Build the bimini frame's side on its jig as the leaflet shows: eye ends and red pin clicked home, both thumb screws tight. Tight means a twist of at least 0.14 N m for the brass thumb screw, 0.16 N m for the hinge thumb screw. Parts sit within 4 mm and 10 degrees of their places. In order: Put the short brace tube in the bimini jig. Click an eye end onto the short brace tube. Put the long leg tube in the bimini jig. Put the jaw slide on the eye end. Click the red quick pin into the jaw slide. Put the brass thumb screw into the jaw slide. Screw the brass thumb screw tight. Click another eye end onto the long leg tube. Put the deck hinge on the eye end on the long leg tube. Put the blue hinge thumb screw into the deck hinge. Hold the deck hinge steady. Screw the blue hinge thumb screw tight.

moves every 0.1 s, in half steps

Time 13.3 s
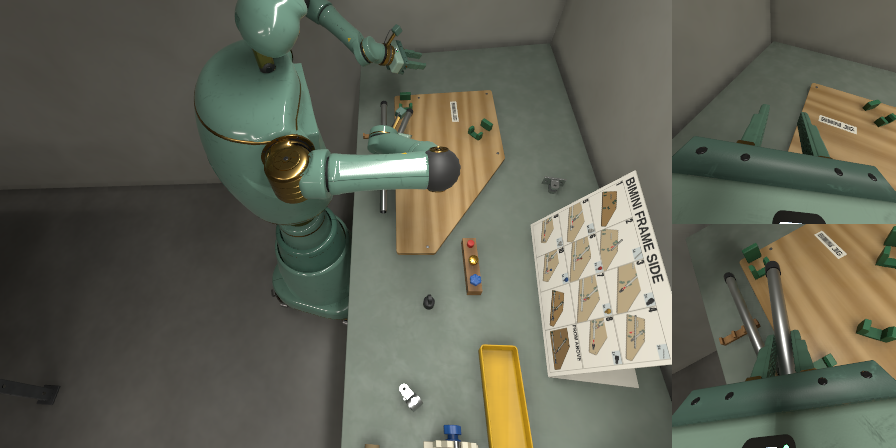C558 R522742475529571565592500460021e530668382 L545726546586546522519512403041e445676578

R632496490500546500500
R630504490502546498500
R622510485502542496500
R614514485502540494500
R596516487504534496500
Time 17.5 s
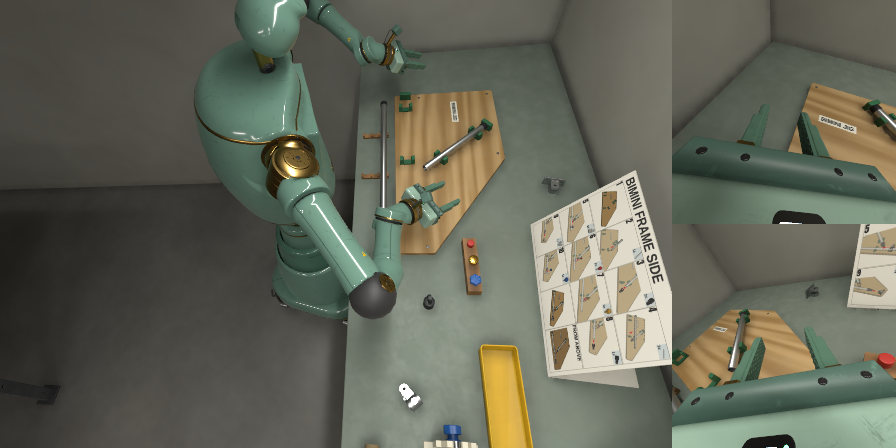C558 R547730406584526548547510413056e492680319 L545726546586546522519512402041e445675578

R459510378490534482500
R455516377488530490505
R453520377488526502500
R453524379490522512497
R453528381492516520500
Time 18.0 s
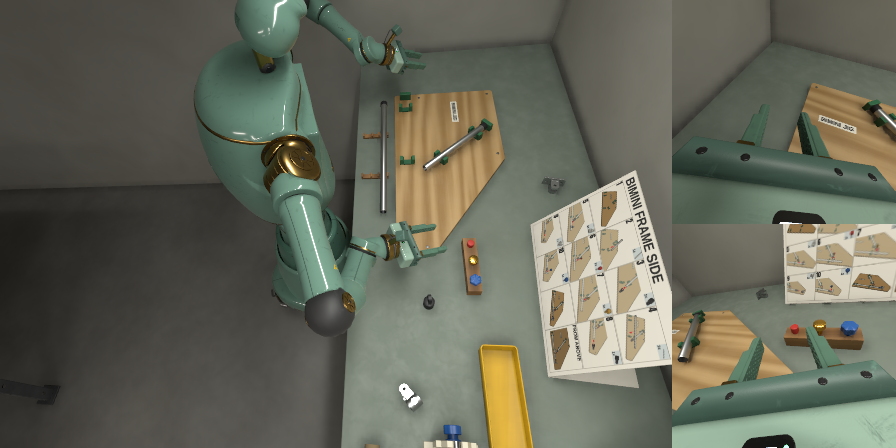C558 R536735373592530524525501403058e472672309 L545726546586546522519512402041e445675578

R453530385492512528500
R453528387492512530500e412432489
R457526391494510528500
R465522408496510524500
R471518426496508520500
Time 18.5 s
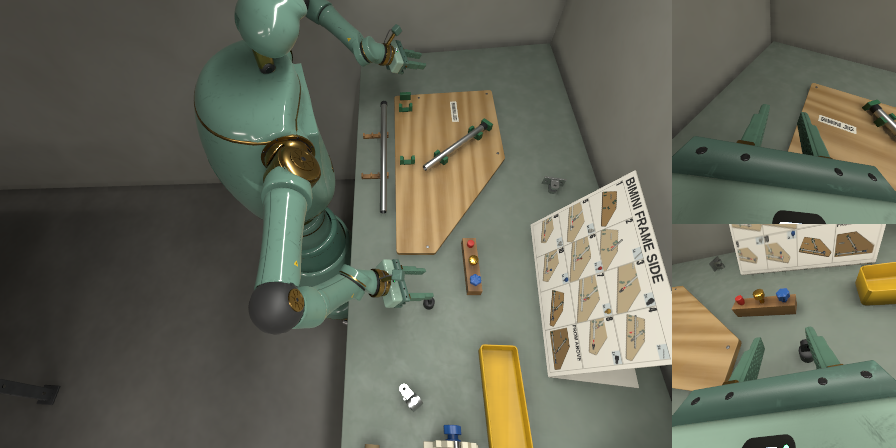C558 R525742346584553514516500401058e452655306 L545726546586546522519512403041e445676578

R481512450496506514500
R488508468498502508500
R494502484498502504500
hold
R500500500500500500500
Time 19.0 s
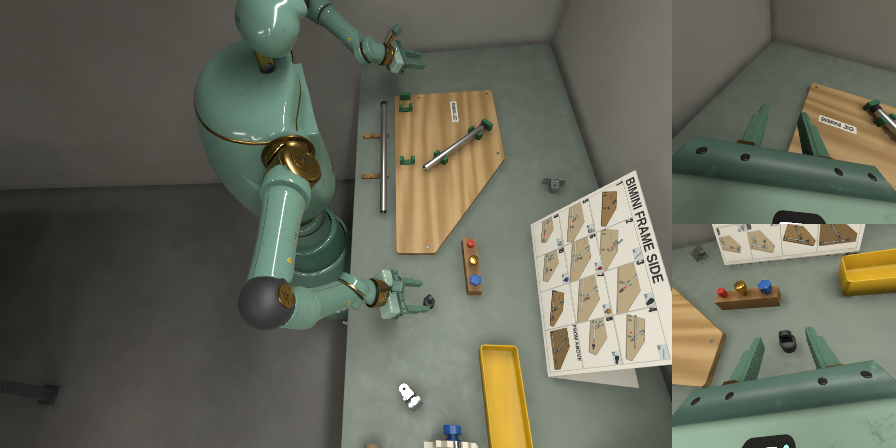C558 R523744339581558511514499401058e449651307 L545726546586546522519512403041e445676578

hold
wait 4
R500500502
hold
hold
hold
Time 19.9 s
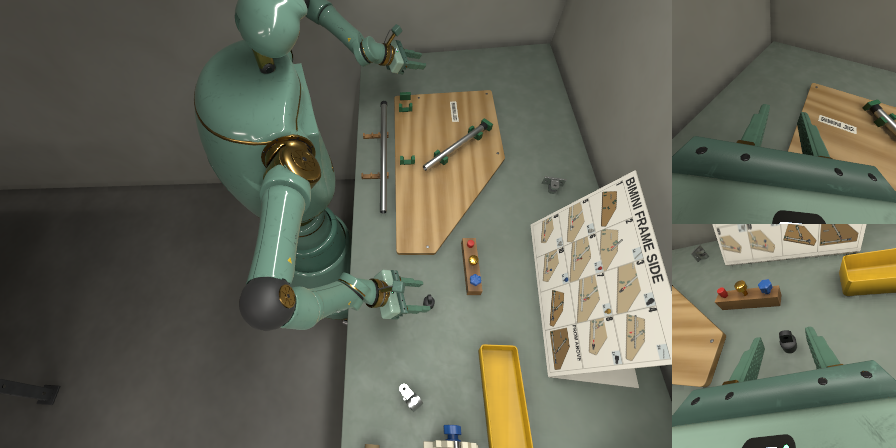C558 R523744340581557511514499401058e449652307 L545726546586546522519512403041e445676578

R506514502500506500492
R510530502500512500500
R514540502500510500500
R514542502
R514540502
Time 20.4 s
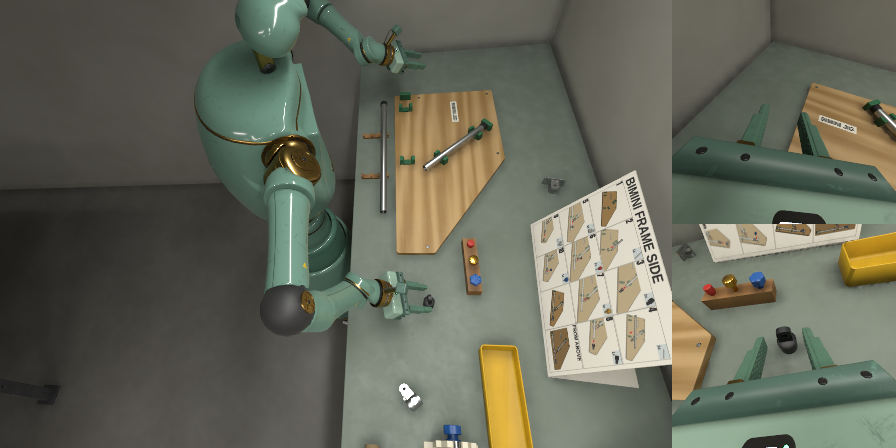C558 R526752340582557506508499400050e457659306 L545726546586546522519512403041e445676578

R512536502
R510526500
R506516500
hold
hold
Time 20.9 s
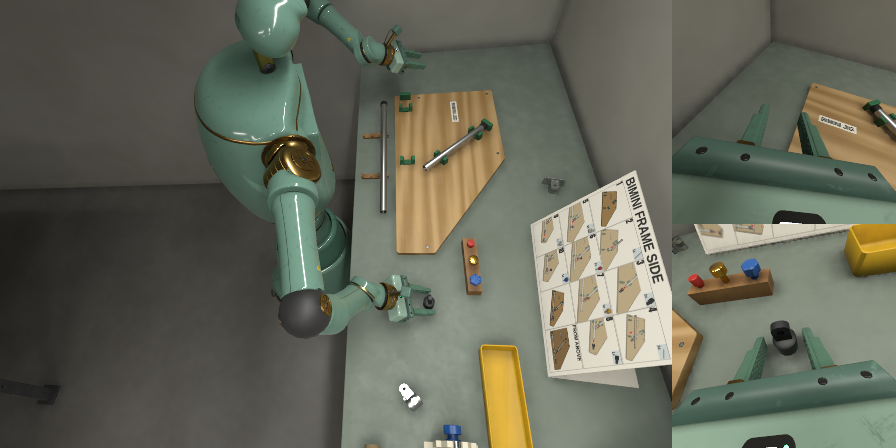C558 R528758341582557506508499400050e463664306 L545726546586546522519512403041e445676578

R500500500
R500500500500500500460
R500500500500500500460
R500500498500500500460
R500500500500500500490
R498500500500500500490
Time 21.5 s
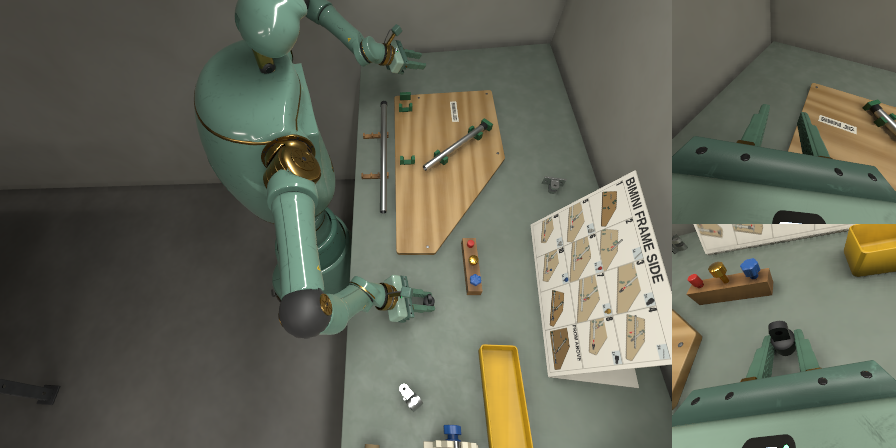C558 R529758341582557506508499400029e463664306 L545726546586546522519512403041e445676578

R498498500500500500490
hold
hold
R500500500
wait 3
R502476506502502500500
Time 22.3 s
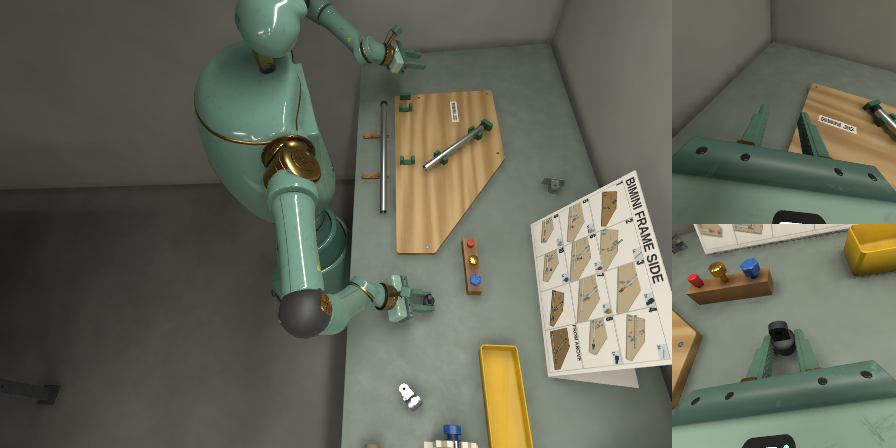C558 R528758341582557506508499400029e463664306 L545726546586546522519512403041e445676578

R506454518510506502500
R517454552532518508500
R529464588554532515500
R535474612568540519500
R535478622572544523500
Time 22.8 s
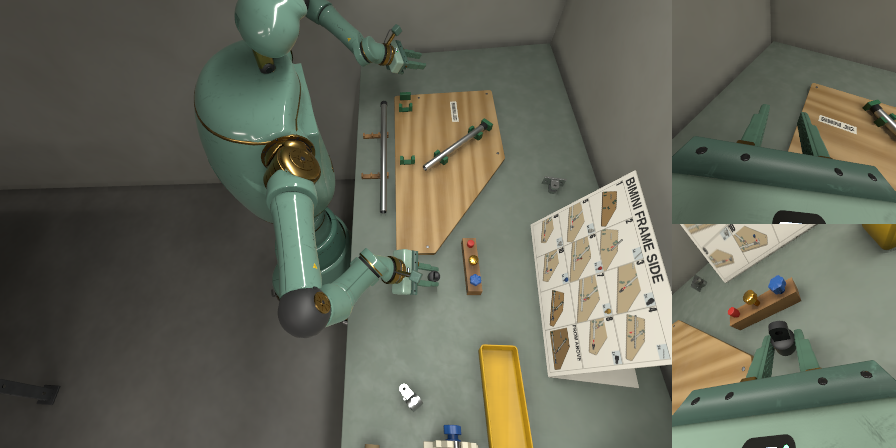C558 R534748358577563511485535407029e464664307 L545726546586546522519512403041e445676578

R529478624572548525500
R523478624572552527500
R517482626572554529500e598546539
R511486626570556531500e603544551
R507486628568560535500
